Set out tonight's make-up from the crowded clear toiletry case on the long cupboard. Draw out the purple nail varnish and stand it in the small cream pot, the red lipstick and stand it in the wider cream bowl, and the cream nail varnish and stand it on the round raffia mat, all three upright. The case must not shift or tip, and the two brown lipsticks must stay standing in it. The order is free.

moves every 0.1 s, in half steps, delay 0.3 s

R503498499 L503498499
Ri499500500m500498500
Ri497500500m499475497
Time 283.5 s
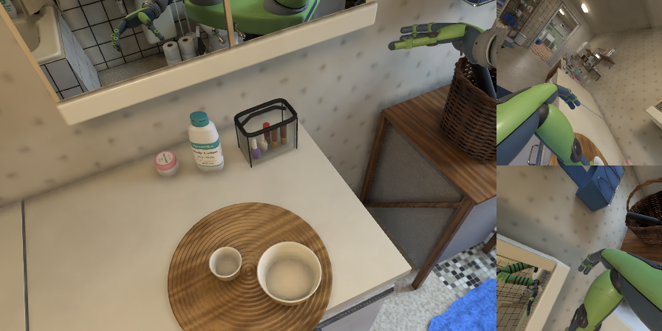C550 R567611425411524539545536582118t515472641i523610644m506610644e684552348 L500662291449522583585504552118t515527641i523390644m506390644e556567225

Ri495500500m498442479
Ri494500500m500433451
Ri495500500m502456450
Rm502484464
hold
Rm500499493
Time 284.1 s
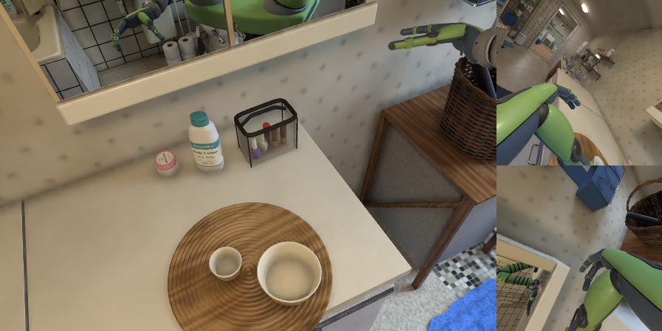C550 R567611425411525539545536582092t515472641i518610644m505549618e684552348 L500662291449522583585504552118t515527641i523390644m506390644e556566225

R502498496t500501500i500499500
R497504494505496498500t500506502i500494500m500500499
R489512490515490497500t500511502i500488500
R480524487526484493500t500511504i500488500
R473532483534478491500t500511501i500488500
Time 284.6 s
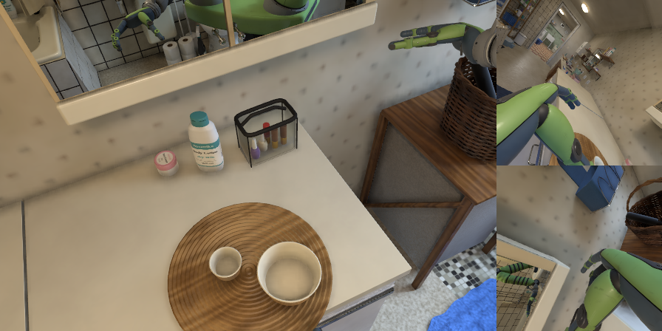C550 R567611425411525539545536582084t515473641i515610644m506533581e684552348 L500662291449522583585504552118t515527641i523390644m506390644e556566225

R466534482539476491500t500509499i500488500 L501498498
R464536479541474490500t500505498i500488500
R463536480541472490500t500505500i500488500
R461536479541472490500t500506501i500488500
R462538482541472490500i500488500
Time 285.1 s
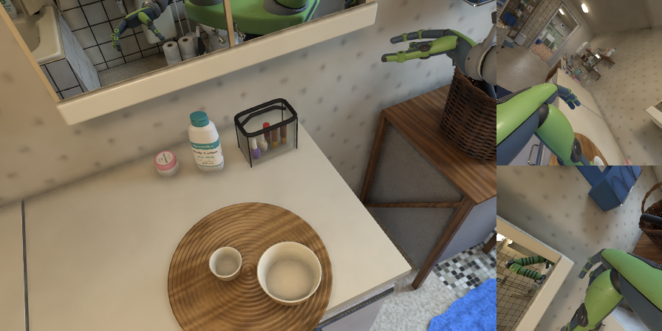C550 R563616423409523534538520590057t515490644i515591644m506533581e680552352 L500662291449522583585504552118t515527641i523390644m506390644e556566225

R462536482541472490500t500507499i500488500
R461536484541472490500t500507501i500488500
R460536486541472490500t499511502i500488500
R459536487541472490500t499512502i500495500
R458534489543472491500t500511501i500496500
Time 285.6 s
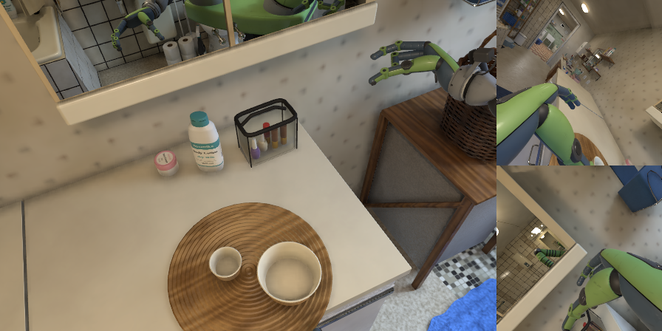C550 R555623419405522523522492597040t515497644i515571644m506533581e670552361 L500662291449522583585504552118t515527641i523390644m506390644e556566224

R459534492542472488500t500511501
R458534494542472488500t499511500
R456532497542472488500t499511500
R455532499541472490500t499501500i500496499m500499500
R453530500541472490500t499510501i501488496m500499497
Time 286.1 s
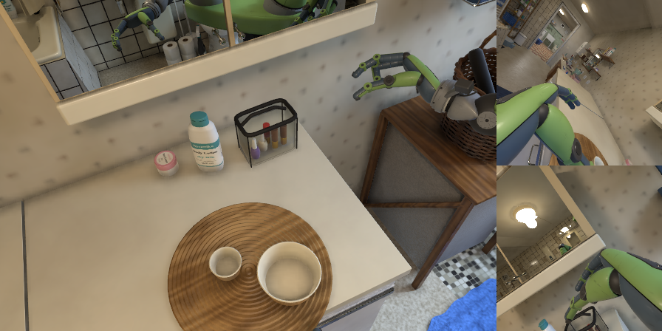C550 R547630416404524511502464593022t516511647i515560644m506535581e658556371 L500662291449522583585504552118t515527641i523390644m506390644e556566224

R453532503541472490500t499505500i500501500m500499500
R452530504541472490500t499503499
R452530506541472490500t499500500i500503501
R449528507541472490500t499510501i501491497m501499497
R450528510542474488500t499503500i500501500m500499501
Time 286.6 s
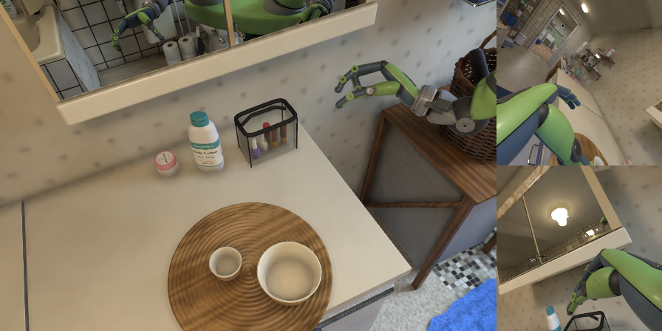C550 R538637415405530501482440578008t516521647i516553642m506535580e648562380 L500662291449522583585504552118t515527641i523390644m506390644e556566224

R449528511542474488500t499503500i500499500m500499500
R448528513542474488500t498498499i499506502m500499501
R447526515541472490500
R445526518541472490500
R444526520542472488500m500498501
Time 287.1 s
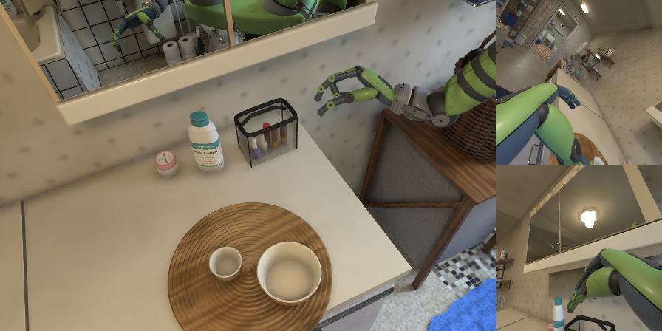C550 R528643417408537493465424554007t517523647i516556643m506535580e639568387 L500662291449522583585504552118t515527641i523390644m506390644e556566224

R442524519542474488500
R441524521542474488500
R440524523542474488500t499501500
R441524526541472490500
R440522525541472490500
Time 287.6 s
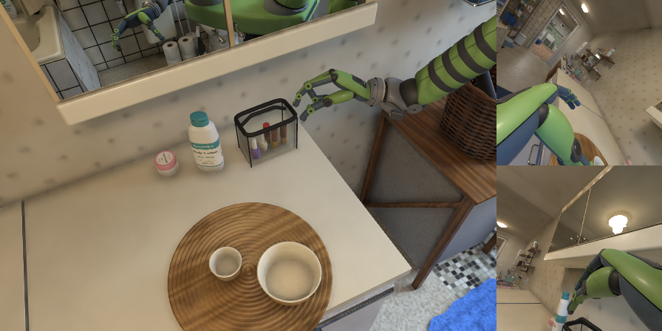C550 R517649420412547488452416524010t516522647i515559644m506535581e631575392 L500662291449522583585504552118t515527641i523390644m506390644e556566224

R440522527541472490500
R440522527542474488500
R439522529544474489500
R439520526542474488500
R441520526540476489500
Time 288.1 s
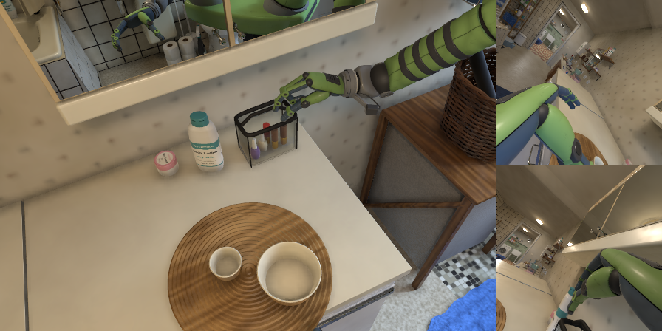C550 R506655425418556487445417491010t516522647i515559644m506534581e622583396 L500662291449522583585504552118t515527641i523390644m506390644e556566224

R447518524536478492500
R460512515528484494500
R477506508
R492500503508496497500
hold
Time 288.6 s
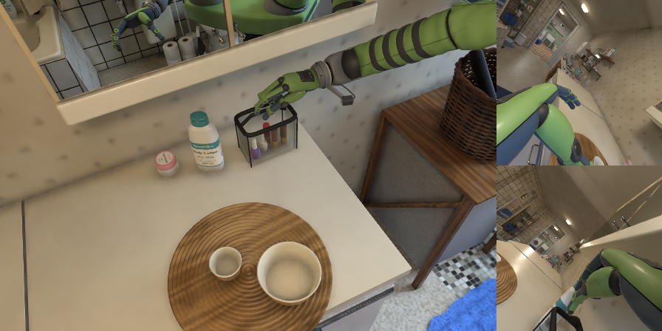C550 R494660431425565490443428460010t516522647i515559644m506534581e611592397 L500662291449522583585504552118t515527641i523390644m506390644e556566224

hold
R501498498
hold
hold
hold
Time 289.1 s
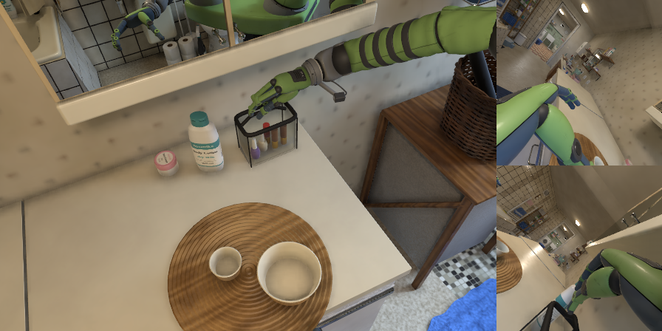C550 R491661432426567492444433452010t516522647i515559644m506534581e607595397 L500662291449522583585504552118t515527641i523390644m506390644e556566224

hold
R504496497
R504494497
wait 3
R501500498
R500514500503500495500
R500530504504498488500
R499546506507498483500
R497554510508496481500
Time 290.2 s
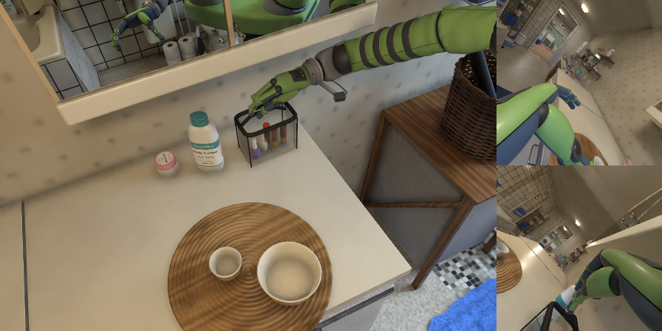C550 R492661432426567492444433452010t516522647i515559644m506534581e608595397 L500662291449522583585504552118t515527641i523390644m506390644e556566224

R498556508508496481500
R498550508507496483500
R497544505503496486500
R496536503502496488500
R496534503499496488500
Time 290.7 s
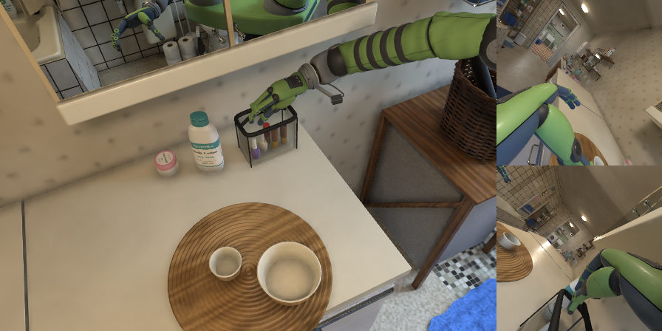C550 R491669434433574493439440449010t516522647i515559644m506534581e604599397 L500662291449522583585504552118t515527641i523390644m506390644e556566224

R495532504498494490500
R495530504498494490500
R494530506498492490500
R494528506498492490500
R494528503498492490500
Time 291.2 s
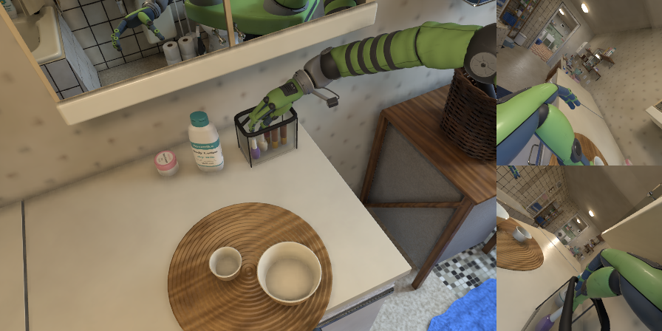C550 R491678435440580492435446446010t516522647i515559644m506534581e600605397 L500662291449522583585504552118t515527641i523390644m506390644e556566224

R492528503499492488500
R493526501500492487500
R493526501502492488500
R493524501504494488500
R494516499
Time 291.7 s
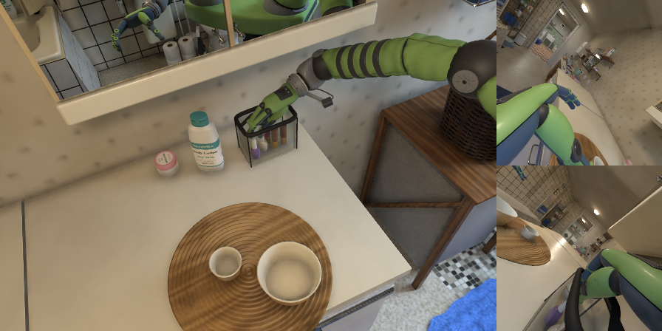C550 R490684436446583488435450443010t516522647i515559644m506534581e595614398 L500662291449522583585504552118t515527641i523390644m506390644e556566224

R498508499503498495500
hold
hold
hold
Rt499502500i500497500
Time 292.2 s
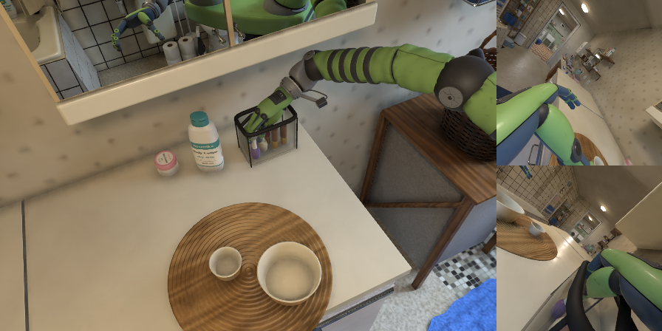C550 R488689437453587487434455440010t516522647i515559644m506534581e592621398 L500662291449522583585504552118t515527641i523390644m506390644e556566224

Rt499505500i500495500
Ri500495500
Ri500494500
Rt499504500i500494500
Ri500494499
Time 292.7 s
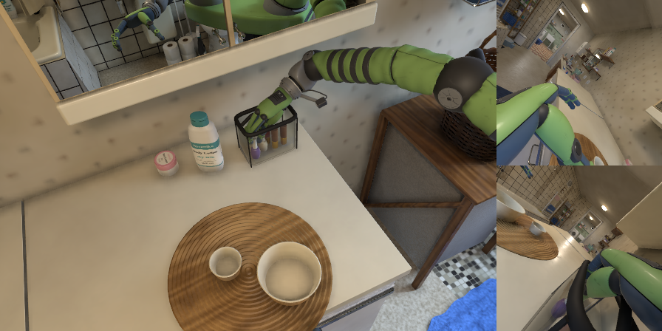C550 R489689437453588487434456440007t516523647i515556644m506534581e592621398 L500662291449522583585504552118t515527641i523390644m506390644e556566224

Rt499500500i500498499
Rt499503500i500497498m501499497
Rm501500496
Rt499504500m500500496
Rm500500496
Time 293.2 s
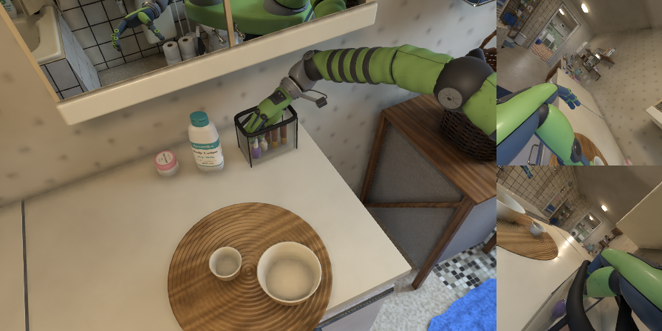C550 R489689437453588487434456440004t516524647i515551644m506534581e592621398 L500662291449522583585504552118t515527641i523390644m506390644e556566224

Rm500500496
Rm501500496
R501496498
R504490497501502503500
R506480497500504504500
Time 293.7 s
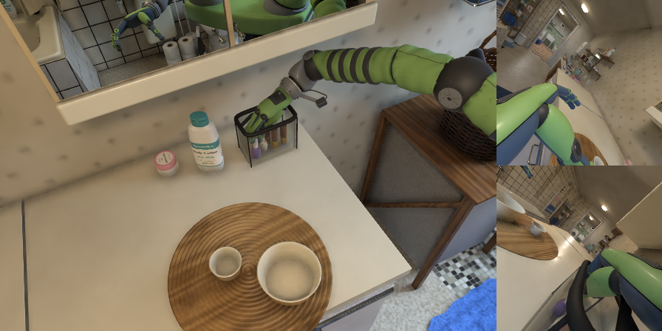C550 R489689437453588487434456440003t516525647i515551644m506535578e592621398 L500662291449522583585504552118t515527641i523390644m506390644e556566224

R509472496501508507500
R510468494503510508500
R510468494504510509500
R511468492504510509500
R511466492504510509500
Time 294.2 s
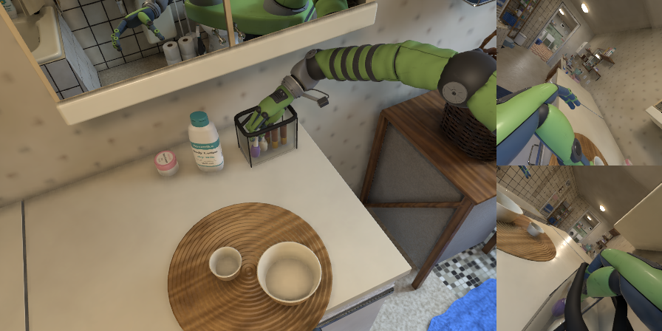C550 R489687437451586489433454441003t517525647i515551644m507535578e593618398 L500662291449522583585504552118t515527641i523390644m506390644e556566224

R514464491504512509500
R513462493507512508500
R515462492507512508500
R514460494506512510500
R514458494505512512500
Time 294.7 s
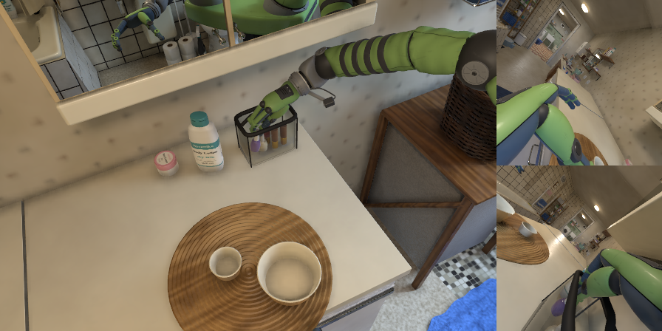C550 R491681436445584495432452445003t517525647i515551644m507535578e597607396 L500662291449522583585504552118t515527641i523390644m506390644e556566224

R514454496501512514500t497503499m500500496
R515452497501510516500
R514454499499508515500
R514458499497506514500
R512462495495504513500
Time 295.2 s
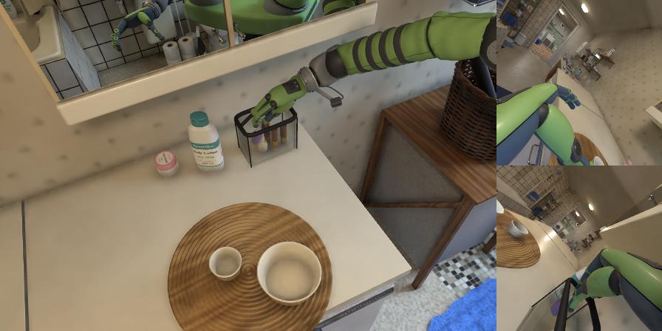C550 R493673436439579502431448449002t516526646i515551644m506535577e603596394 L500662291449522583585504552118t515527641i523390644m506390644e556566224

R512466495495502513500
R512468495493500512500
R512468495493500514500
R512468495493498514500
R512468495491498513500
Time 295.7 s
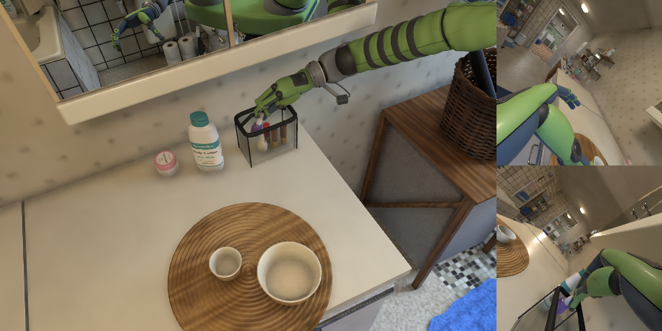C550 R495665435432573503435441453002t516526646i515551644m506535576e608591394 L500662291449522583585504552118t515527641i523390644m506390644e556566224

R512468495490498515500
R512466495487498516500
R513460493485496519500
R513456489483496520500
R511466467486498518500
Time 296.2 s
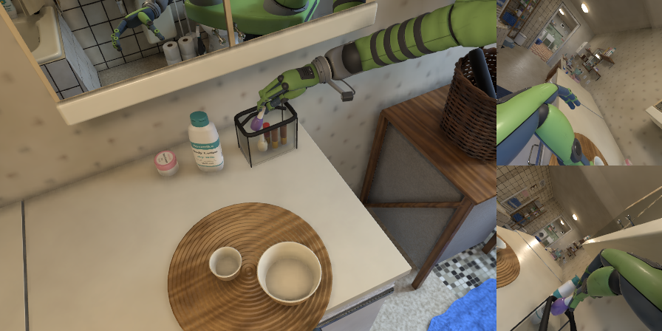C550 R496659435426567498441433456002t516526646i515551644m506535576e611590396 L500662291449522583585504552118t515527641i523390644m506390644e556566224

R503478443491502513500
R496492430496504507500t498502500i500495499
R493498435499506502500
R495500454
hold
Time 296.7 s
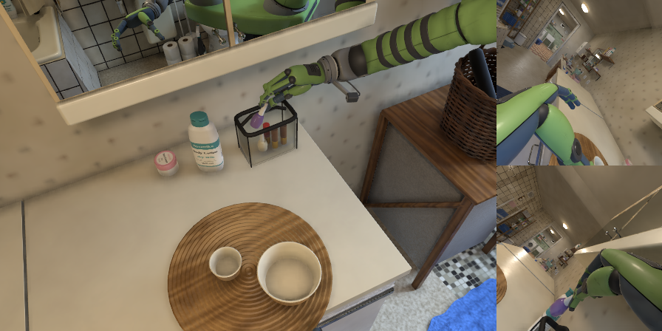C550 R497653429419558492449423462001t516527646i515551644m506535576e615588397 L500662291449522583585504552118t515527641i523390644m506390644e556566224

Rt499504500
hold
hold
R496500482501500498500
R490504463502502496500
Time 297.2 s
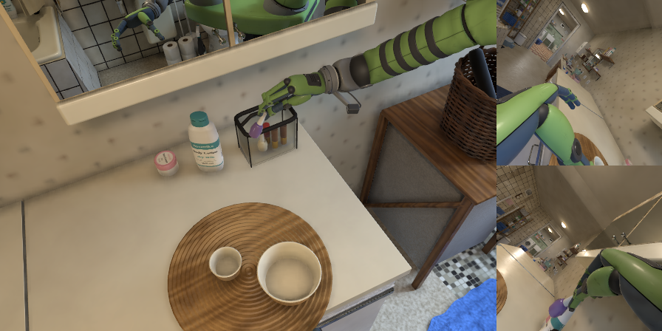C550 R496653423418558494448423463001t516526646i515550644m506535576e616585394 L500662291449522583585504552118t515527641i523390644m506390644e556566224

R480510431504506493500
R472514404506508489500
R463518381507512486500
R456518368508514481500
R453518362509516478500
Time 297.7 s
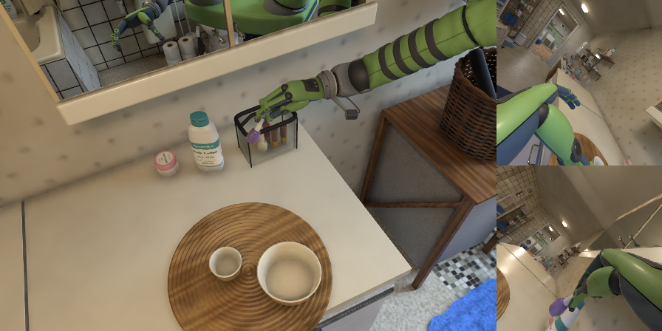C550 R494654417420559495446424463002t516526646i515550644m506535576e615583393 L500662291449522583585504552118t515527641i523390644m506390644e556566224

R452518359509516475500
R450518358509516475500
R450518358509516475500
R450520358509518475500
R452524359509518475500
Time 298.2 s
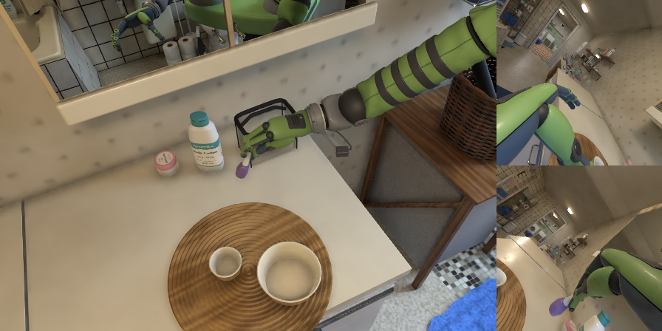C550 R486659393428569506434434465002t516526646i515551644m506535576e613576383 L500662291449522583585504552118t515527641i523390644m506390644e556566224

R454530360508516477500
R454538365507516479500
R458548378508514481500
R464556393507512483500
R474556421506510489500
